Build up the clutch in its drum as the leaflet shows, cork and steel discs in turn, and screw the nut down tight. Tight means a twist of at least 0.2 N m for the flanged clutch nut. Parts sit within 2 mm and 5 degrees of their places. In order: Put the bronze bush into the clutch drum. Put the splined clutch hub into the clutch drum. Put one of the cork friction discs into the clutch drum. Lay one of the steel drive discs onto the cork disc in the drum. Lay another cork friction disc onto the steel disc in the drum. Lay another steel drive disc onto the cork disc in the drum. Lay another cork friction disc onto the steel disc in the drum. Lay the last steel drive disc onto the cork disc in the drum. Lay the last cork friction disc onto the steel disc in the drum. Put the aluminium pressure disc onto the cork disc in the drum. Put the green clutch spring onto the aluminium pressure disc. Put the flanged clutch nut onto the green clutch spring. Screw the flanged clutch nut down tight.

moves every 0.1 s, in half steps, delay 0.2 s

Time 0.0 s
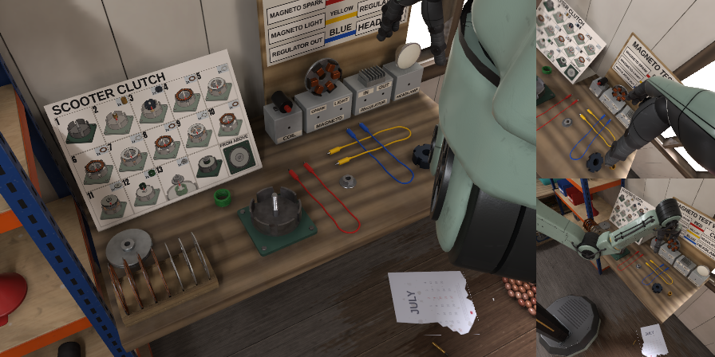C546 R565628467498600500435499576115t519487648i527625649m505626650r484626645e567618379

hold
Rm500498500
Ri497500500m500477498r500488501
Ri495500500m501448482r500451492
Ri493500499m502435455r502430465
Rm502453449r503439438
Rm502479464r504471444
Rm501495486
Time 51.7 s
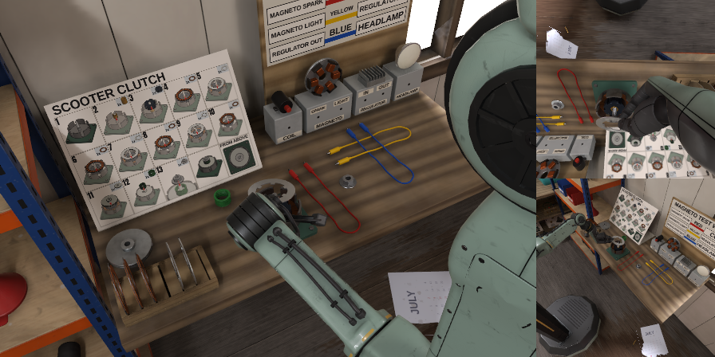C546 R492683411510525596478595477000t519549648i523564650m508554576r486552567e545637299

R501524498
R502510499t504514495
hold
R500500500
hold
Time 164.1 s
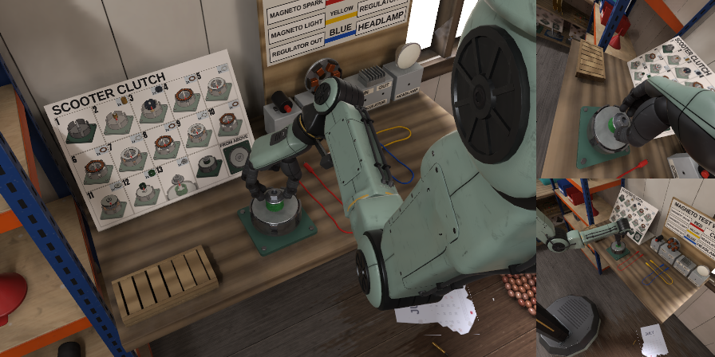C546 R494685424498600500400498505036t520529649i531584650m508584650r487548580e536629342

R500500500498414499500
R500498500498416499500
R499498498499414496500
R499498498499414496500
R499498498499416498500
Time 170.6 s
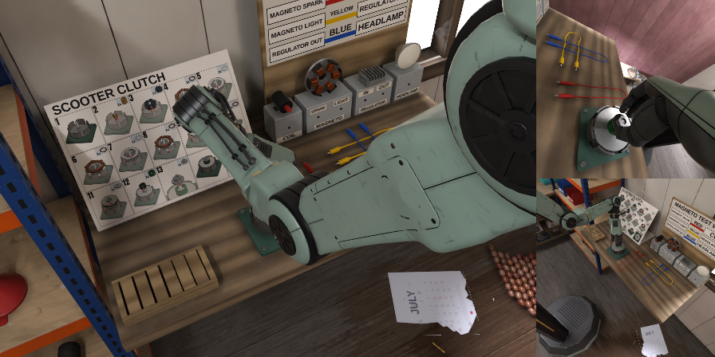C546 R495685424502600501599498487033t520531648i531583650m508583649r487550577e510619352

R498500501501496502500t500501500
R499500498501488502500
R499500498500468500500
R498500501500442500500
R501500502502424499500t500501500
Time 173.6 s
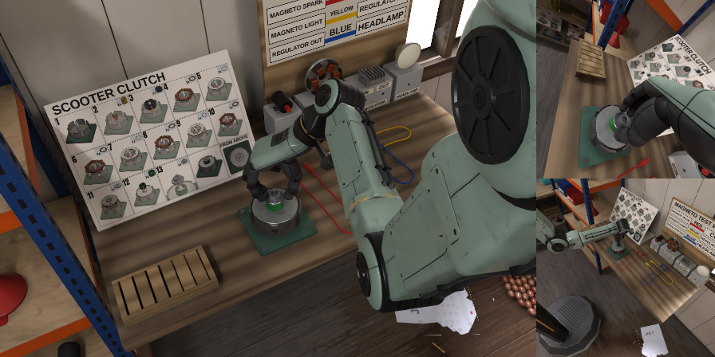C546 R494686423499600500400499506037t519528649i530584650m508584649r487548580e537630341

R500498500498414499500
R500498500498416499500
R498498501499414498500
R498498501499414498500
R498498499499416496500
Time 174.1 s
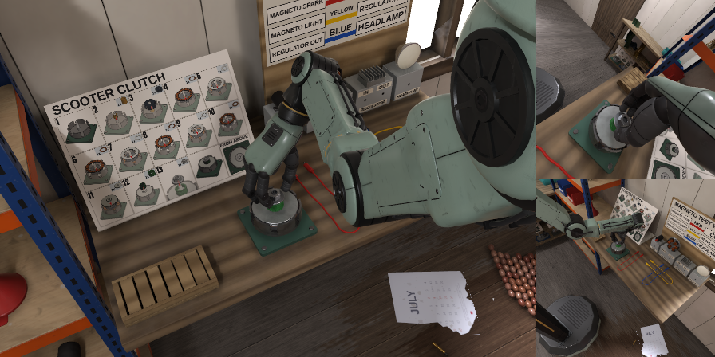C546 R495686423499600499434498425037t519528649i530584650m508584649r487548580e527612369

R499498498499416496500
R499498498499414496500
R500498500501434496500
R500496500501470498500
hold
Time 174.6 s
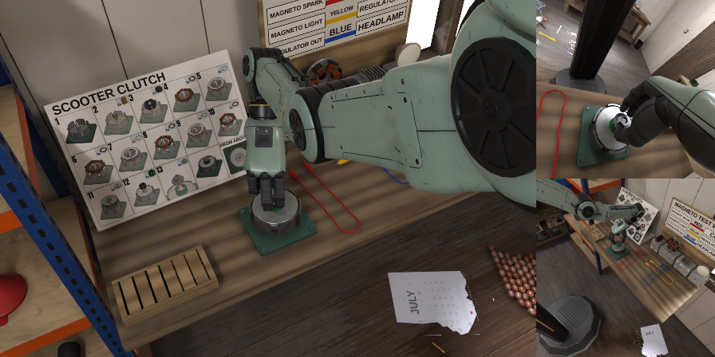C546 R495686424500600499508499400037t519528649i530584650m508584649r487548580e514599378

hold
R500500500499500498500
hold
hold
R501500498500512500500
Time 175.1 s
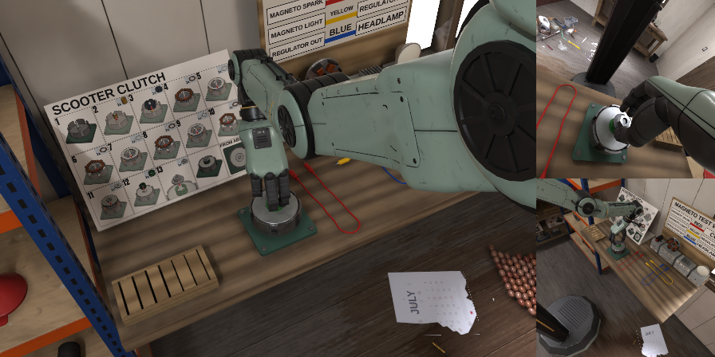C546 R495685424501600499515499401037t519528649i530584650m508584649r487548580e513599378

R501500498500526500500
R502500499500530500500
R502500499500530500500
R500502500500530500500
R499500498500530500500
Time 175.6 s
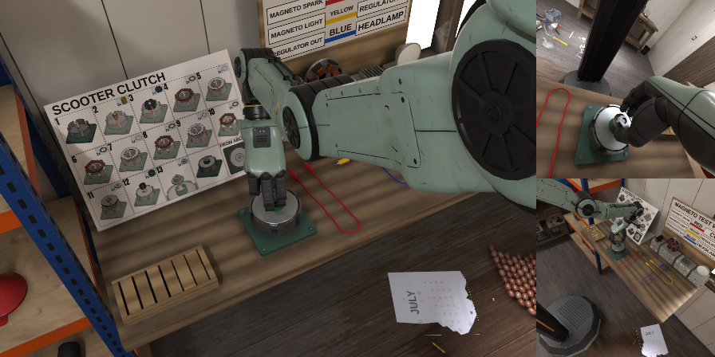C546 R495685423501600499497499400037t519528649i530584650m508584649r487548580e517601378

R500500500500530500500
R502502499500526500500
R500500500500516500500
hold
hold
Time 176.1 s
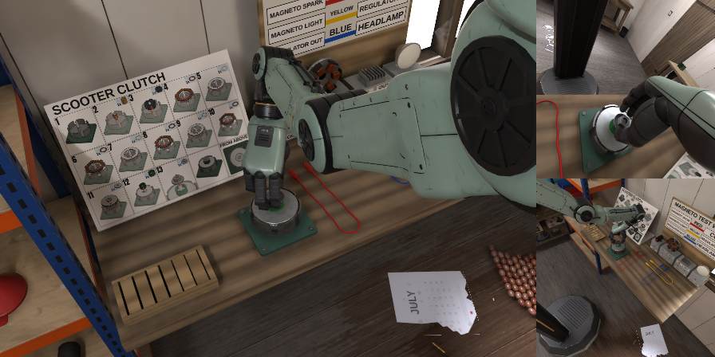C546 R495686423502600498472499404037t519528649i530584650m508584649r487548580e521604376

R500500500t500503500i500498500m500499501
Rt500506500i500495500m500496501
Ri500495500
Rt500500499i500495500m500494500
Rt500499500i500495500m500494500
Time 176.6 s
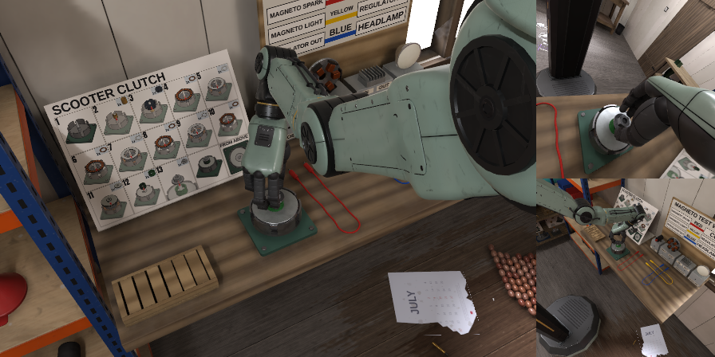C546 R495686423502600498469499405033t519530649i530582650m508583650r487548580e521605375

Ri500495500m500499499
R500502500500502500500i500494500
R501502502500508500500i500494500
R501502502500520500500i500494500
R501502502501546502500i500492499
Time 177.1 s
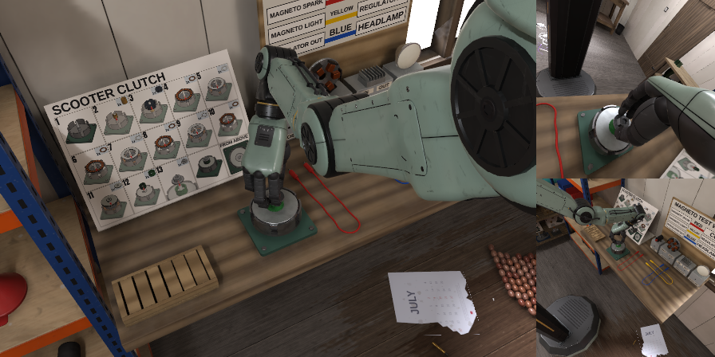C546 R495685423501600498468499405027t519531649i531574651m508579650r487548580e522605375

R501504502502570501500i500492499
R501504502502582499500t501511498i498493498m500496499r500500499
R499504504501588502500t502521495i497490496m500492497r500500497
R499504504502590501500t502527491i496487494m500488495r500500496
R500504506502590501500t502522492
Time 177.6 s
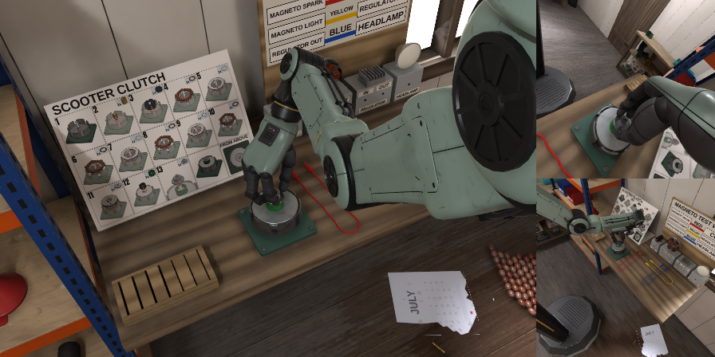C546 R495685422501600497428499431024t519533649i532570651m508580650r487548579e529615365

R499502504502588501500r500500496
R502502506502586499500
R502502506502582499500r500500497
R502502506504578499500r500501497
R504502505504572499500
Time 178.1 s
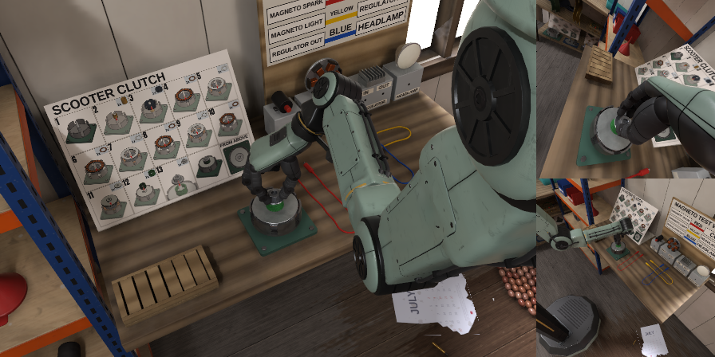C546 R494685422498600497400498508019t520538648i532571651m508581650r487548574e536630342

R504502505501568498500r500501497
R506502505501564498500
R506502505501560498500r500501498
R507502502501558498500
R507502502501556498500
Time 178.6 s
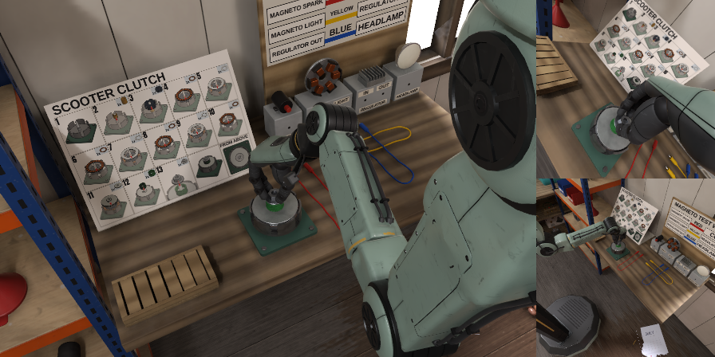C546 R493685423497600499427499568019t520538648i532571651m508581650r487549570e537635323

R507502502501554498500r500502499
R509502501501554498500
R508502500501556498500
R508502500499556496500
R508502500499554496500
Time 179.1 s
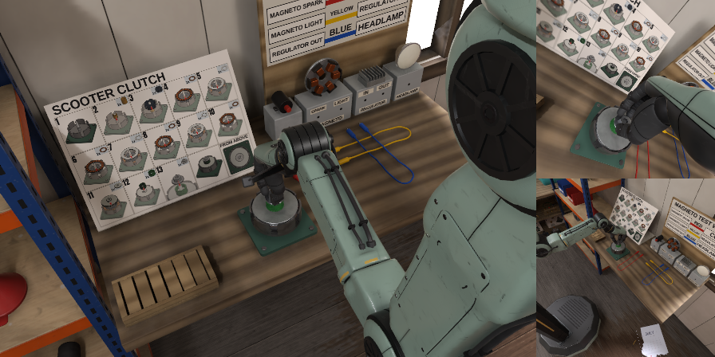C546 R493685424497600501472498596019t521538648i532572651m508581650r487552568e537636315

R508502500499558498500
R510502499499562498500
R510502497499562496500
R508502498497566497500
R508502498498574499500
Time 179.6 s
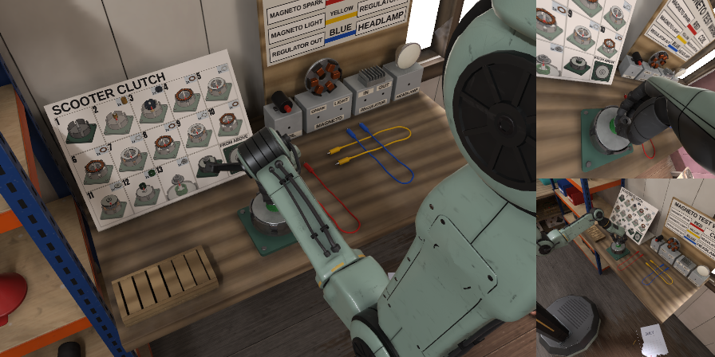C546 R493685424498600503526498597020t522538648i532572651m508580650r487552568e533636318

R509502495498578499500
R507502496497580497500
R506502494497584497500
R504502493498584499500
R504502493496582499500
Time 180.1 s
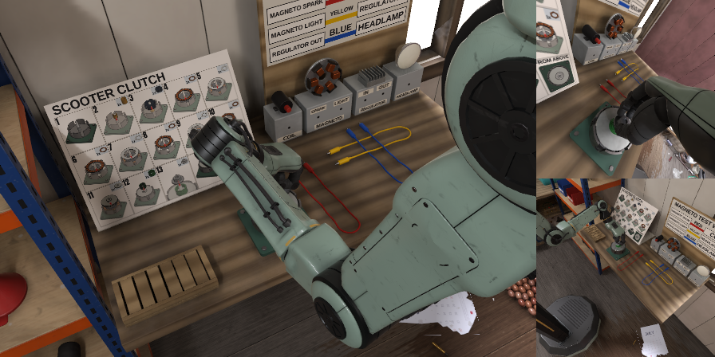C546 R494685425499600503582499557020t522537648i532571651m508580650r487552568e521631332

R504502493496582499500m499488496
R504502493496558499500t500518495i497489496m499490497r500499501
R501502491496524499500t499506498i499500498m500497498r500498505
Rt498495500i499509499m500503500r500497511
Rt498492501i499511500m500504500
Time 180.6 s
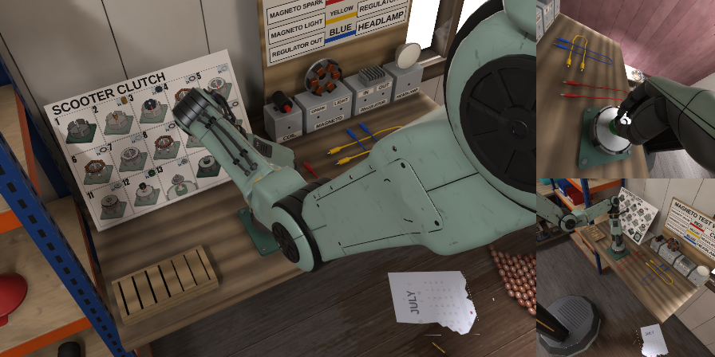C546 R495685425502600503599499490020t521537648i532571650m508579650r487552568e510620351

Rt497491501i499512500m500505501
Rt498493501i500506501m500503501r500500503
R501500502t499497500i500502500m500501500
Rt500501500
R500500500500494500500
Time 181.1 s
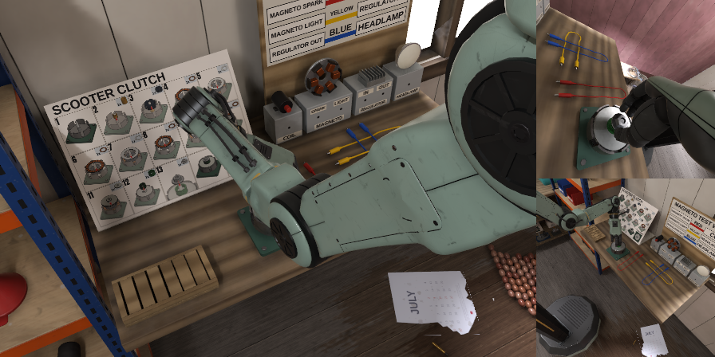C546 R495686424502600501599498487039t519527649i530584650m508584650r487549579e510620351

R500500500500486500500
R500500500500464500500
R500500500501436502500
R501502498501422502500
R501500498502418499500
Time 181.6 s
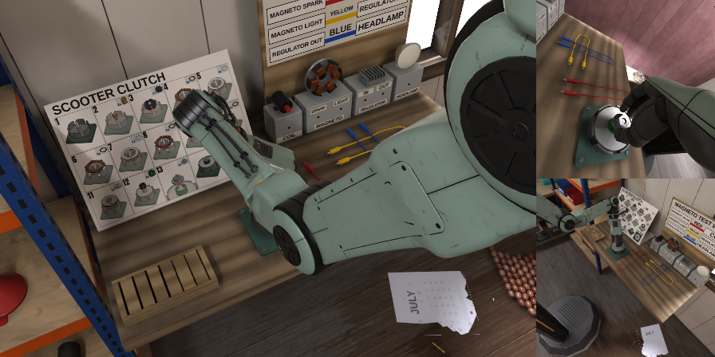C546 R495686424502600501600498502036t519528649i530584650m508584650r487549580e511622348

R501500498502414499500
R500500500502416499500
R500500500502422501500
R500500500502426501500
R500500500502432501500
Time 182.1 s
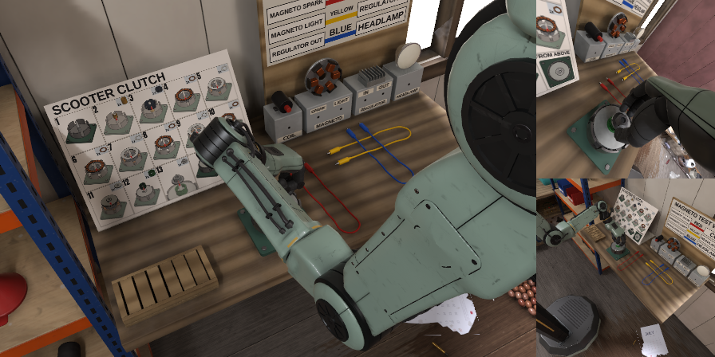C546 R495686424500600501570499572036t519528649i530584650m508584650r487549580e525633328

R498500501501438502500
R500500500501440502500
R500500500502442501500
R500500500502444501500
R500498500501446502500
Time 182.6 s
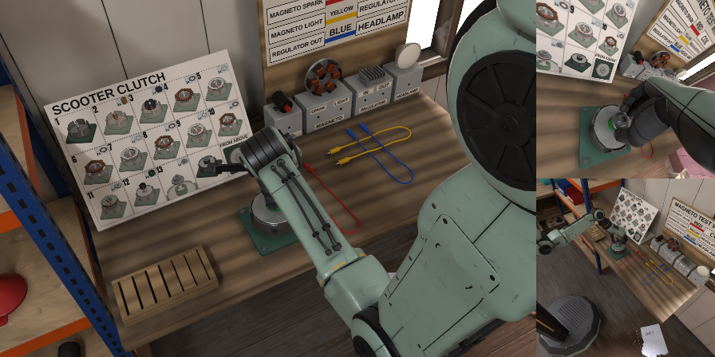C546 R494686424499600501512499599036t519528649i530584650m508584650r487549580e534636317

R500500500501446502500
R501500502501446502500
R501500502500446500500
R502500499498444501500
R502500499499444502500
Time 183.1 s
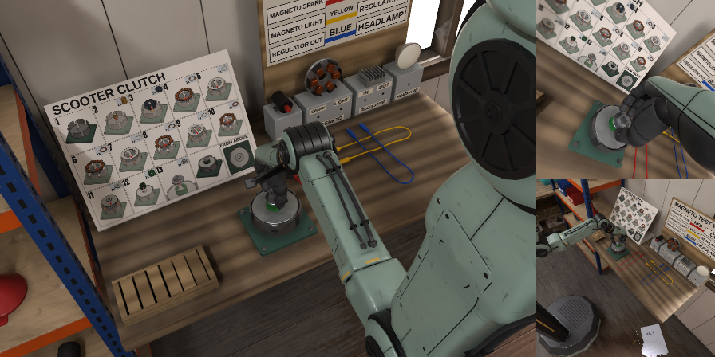C546 R494686424498600501460498592036t519529649i530584650m508584650r487549580e537636316

R501500502501444502500
R501500502500440500500
R500498500498436499500
R500498500498432501500
R499500502498426501500
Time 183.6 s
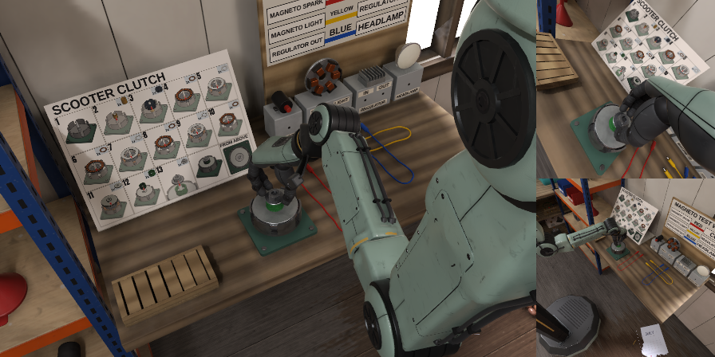C546 R494686423498600500417498556036t519529649i530584650m508584650r487549580e537635326

R501500502498420499500
R501498502498416499500
R498498501498414501500
R498500501498414499500
R500500500498414499500
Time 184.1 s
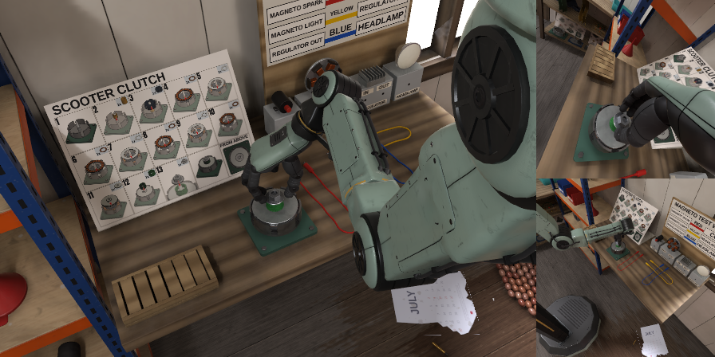C546 R494686423499600499402499478036t519529649i530584650m508584650r487549580e535624353

R499498498498414499500
R499496498499414498500
R499496498499416498500
R499498498499416496500
R498498499499412496500
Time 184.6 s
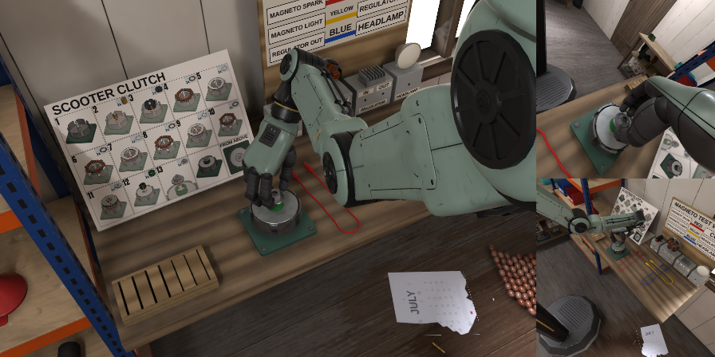C546 R495686423499600499443499418036t519529649i530584650m508584650r487549580e527611370

R498498501499414496500
R500498500501442496500
R499496498501478498500
hold
R502498499499500498500
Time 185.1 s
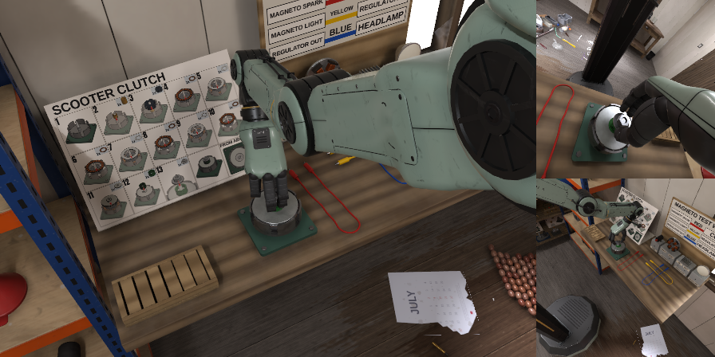C546 R495686424501600499513499401036t519529649i530584650m508584650r487549580e514598379

hold
hold
R500502500
R502500501t500502500i500498500m500499500
R504500501t500506500i500495500m500496500
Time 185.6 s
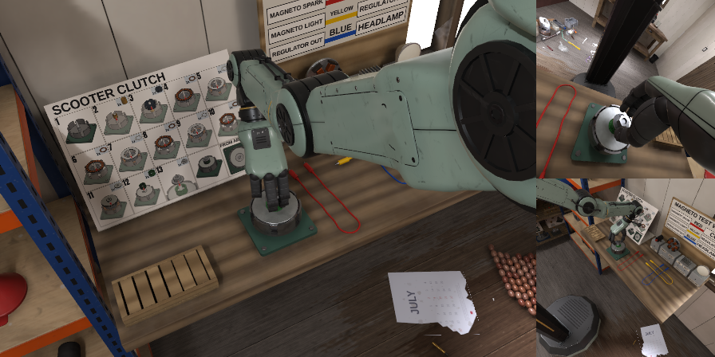C546 R495686423502600499515498401036t519529649i530584650m508584650r487549580e513598379

R502500499
Rt500505500i500495500m500496500
Rt500505500i500495500m500496500
Rt500505500i500495500m501500500
R500500500500502500500t500505500i500495500
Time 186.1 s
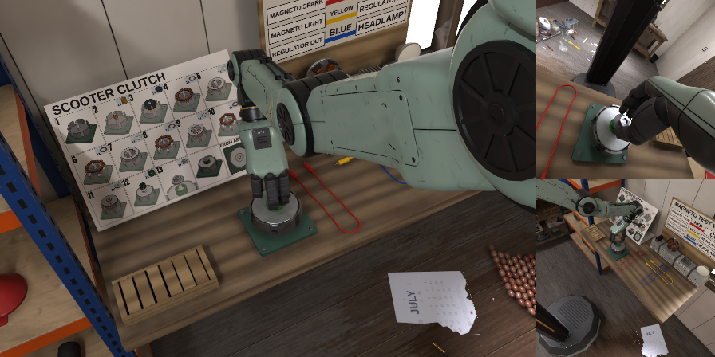C546 R495686424502600499515498401027t520533649i530578650m508580650r487549580e513598379

R500502500500508500500t500503500i500495500m500501500
R502504499500520500500t500501499i500495500
R502504499500546500500t501511497i499496498m499495498r500500498
R500504500500572500500t502520494i498492497m499491497r500500496
R500506500500584500500t503528490i498488495m499488495
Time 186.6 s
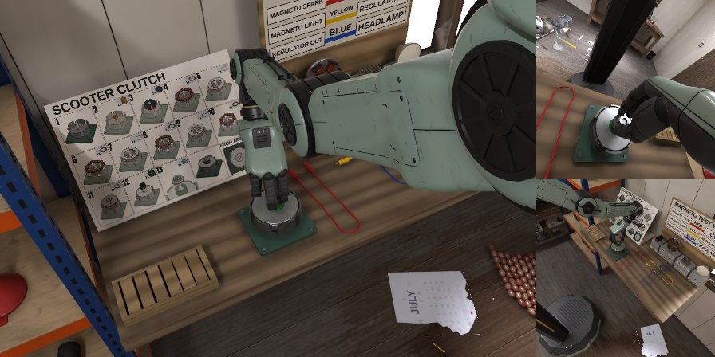C546 R495685423502600499503499400022t519535649i531573651m508581650r487549580e516600378

R501504502501586502500t503527491r500500496
R501504502502586501500r500500497
R498504501502586501500t504525491m500486495r500500497
R498504501502586501500m500486495r500500497
R500504500502588501500
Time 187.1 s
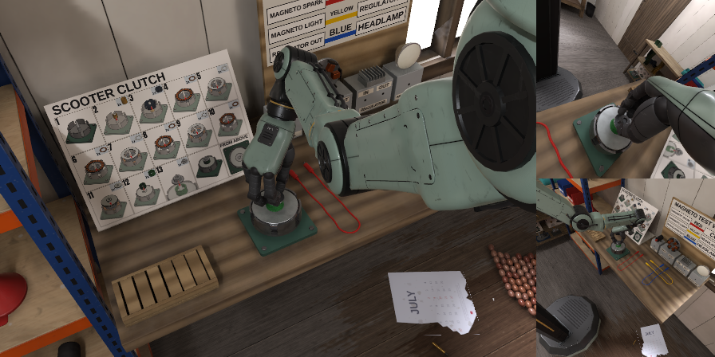C546 R495686423501600497437499422020t518539648i532574650m507581650r487549575e527612369

R501504502502588499500t503525491r500501497
R501504502502588499500
R501504502502586499500r500501497
R501504502502582499500
R502504501501576498500r500501498
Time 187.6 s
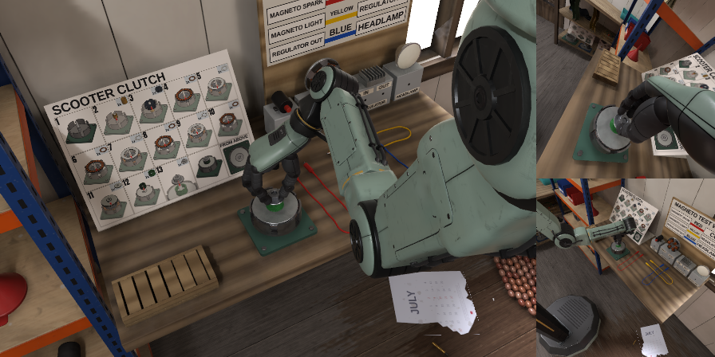C546 R494686423498600497400498494020t519539648i532574650m508581650r487550570e536628346

R502504501501570498500
R503504503501566498500
R505502503501566498500
R505502503501562498500
R505502503501558498500
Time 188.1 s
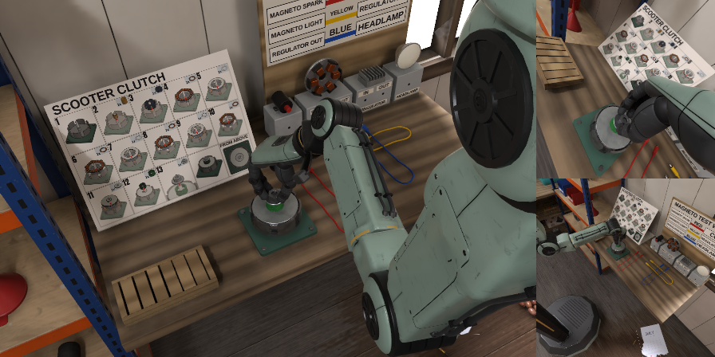C546 R494686423497600499424498565020t520539648i532574650m508581650r487551568e538635322

R505502503501556496500
R505502503499554496500
R504502501499554498500
R504502501499556498500
R504502501499556498500
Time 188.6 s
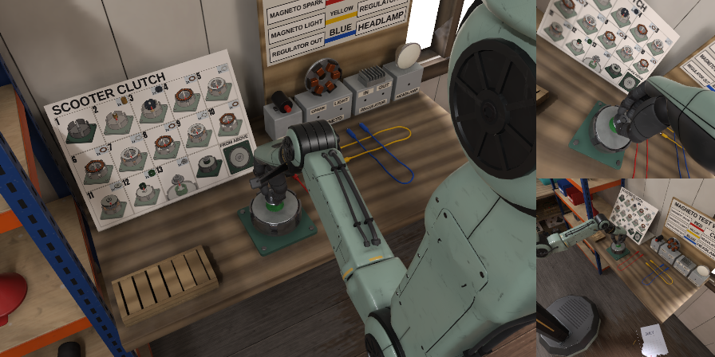C546 R494686424497600501469498595020t521539648i532574650m508581650r487551568e537636315

R504502501499556498500
R504502501498558499500
R505502503498562499500
R505504503497562497500
R506504500497566497500
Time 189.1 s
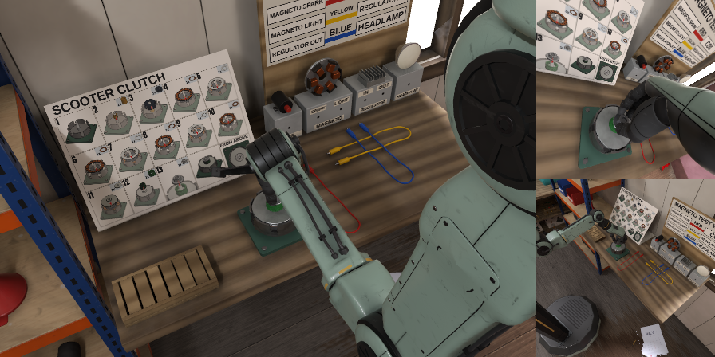C546 R494686424497600502517498599020t521539648i532574650m508581650r487551568e534636317

R506504500498572499500
R506504500498578499500
R506504500498582499500
R506502500496584499500
R506502500496584501500
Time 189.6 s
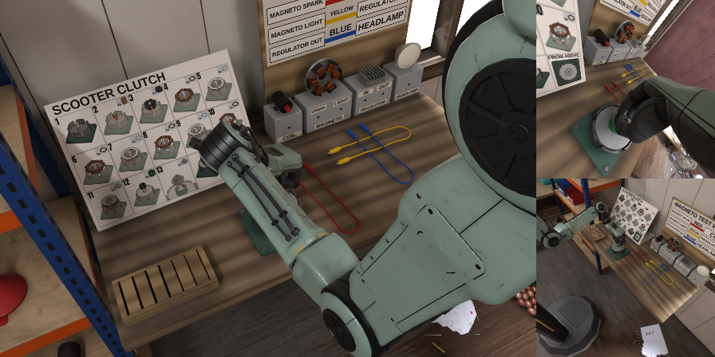C546 R494686424500600503579498562020t521539649i532574650m508580650r487551568e521631332

R506504500498584501500
R506502498498580499500t501521494i497490497m500490497r500501500
R506502498496552499500t501508498i499497499m500496499
R506502498496520501500t501500500i500501500m500501500r500499500
R505502496t501500500r500499500
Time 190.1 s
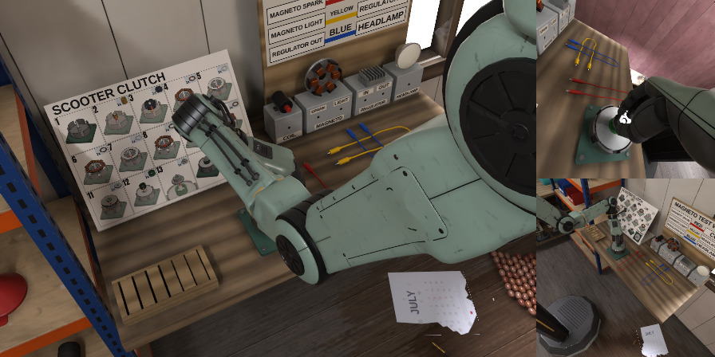C546 R494686424502600503600498491020t520538649i532573650m508580650r487551568e510620351

Rt501500500i500502500m500502500
Rt500500499i500502500m500502500
Rt500499499i500504500m500503500
Rt499494499i500508500m500506500r500499503
Rt499493500i500508500r500499506
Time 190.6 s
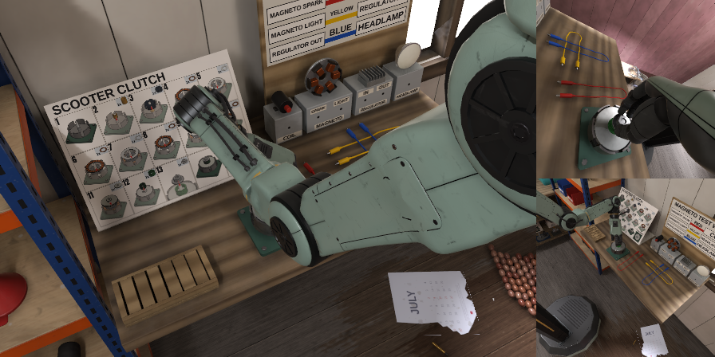C546 R495686424501600502599499487025t521535649i532575650m508582650r487551568e510619352

Rt498493500i499505500m500503500r500498508
Ri499502500m500499500r500499507
R498500501500492500500t499500500r500499506
R499500502500482500500m500497500
R500500500500458500500t500502500
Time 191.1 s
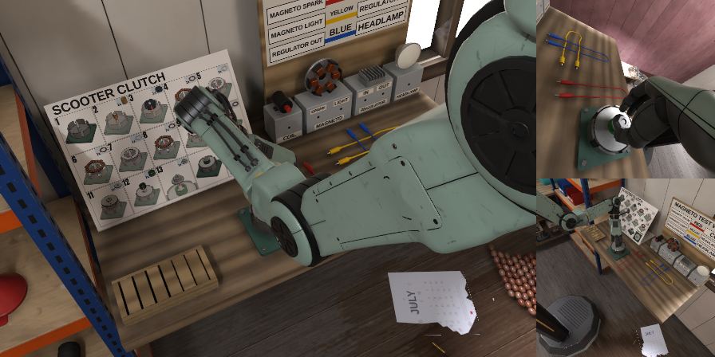C546 R495686424501600501599499487039t519527648i531583650m508587650r487548576e510620352

R500500500500434500500
R501500498502422499500
R501498498502418501500
R502500499502416501500
R502500501502418499500
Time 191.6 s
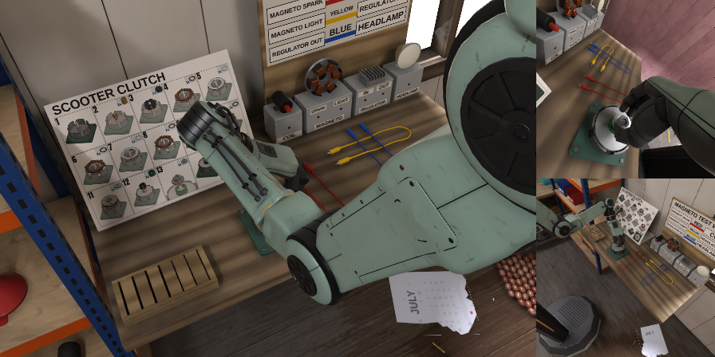C546 R495686424500600501591499541036t519529648i531584650m508584650r487548579e519630335

R500500500502422499500
R499500498501426502500
R500500500501432502500
R500500500502438501500
R500500500502440501500
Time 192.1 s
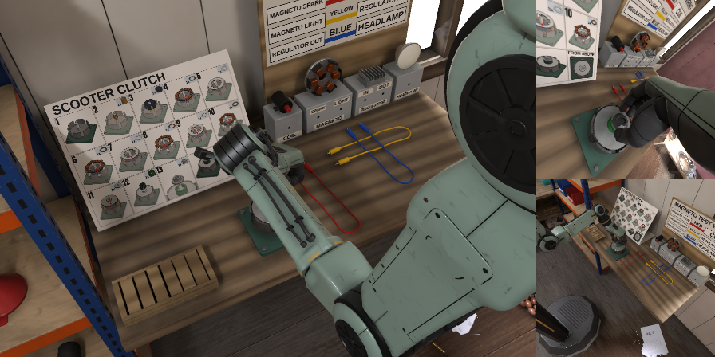C546 R494686424500600501544500590036t519529648i531584650m508584650r487548579e530635322

R500500500501442502500
R500502500501444502500
R500500500501446502500
R500500500501446502500
R500502500501448502500
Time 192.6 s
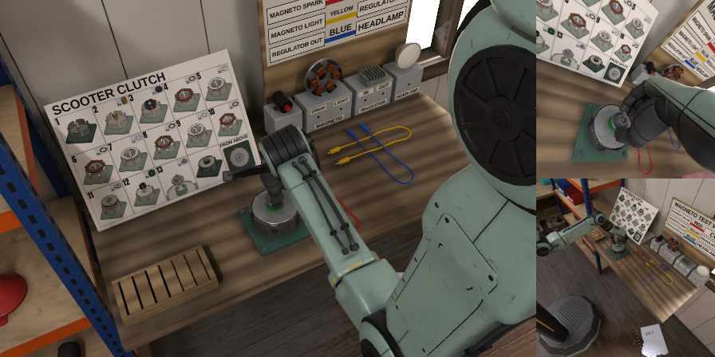C546 R494686424499600501483499599036t519529648i531584650m508584650r487548579e537636316

R500502500501446502500
R500500500499446502500
R501498502498446501500
R500500500500442500500
R500500500500438500500
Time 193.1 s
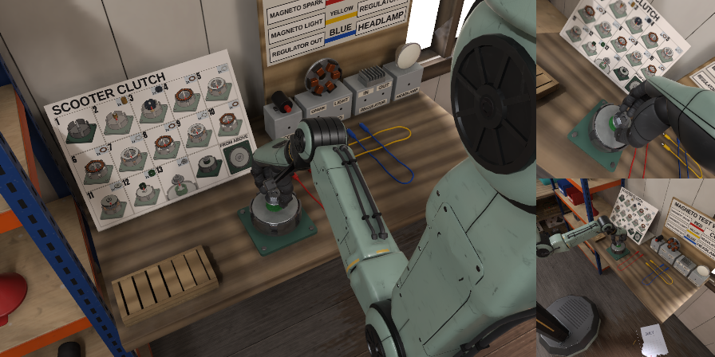C546 R494686424498600500440499580036t519529648i531584650m508584650r487548579e537636319

R500500500498434501500
R501500502498430501500
R501500502498424501500
R498498501498420499500
R498498501498418499500
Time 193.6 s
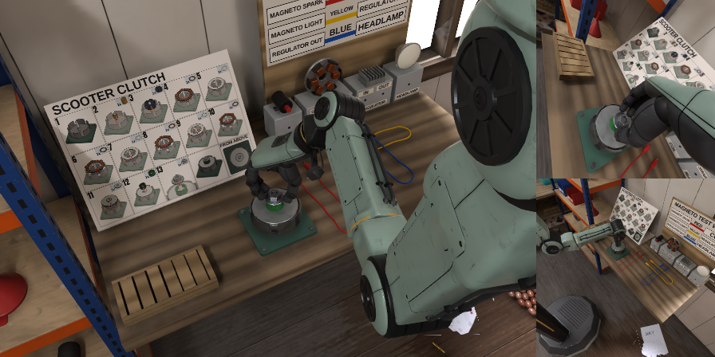C546 R494686423498600500405499531036t519529648i531584650m508584650r487548579e537632334

R500500500498414499500
R500500500498412499500
R500498500498412499500
R500498500498414499500
R500498500499416498500
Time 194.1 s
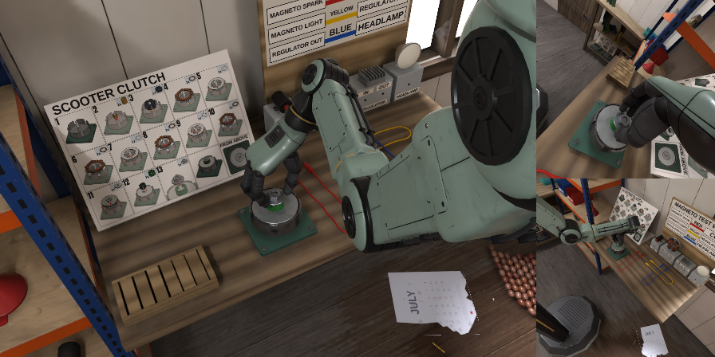C546 R494687423499600499417499445036t519529648i531584650m508584650r487548579e531617363

R501498498499416498500
R501498498499442496500
R500498500499476496500
hold
hold
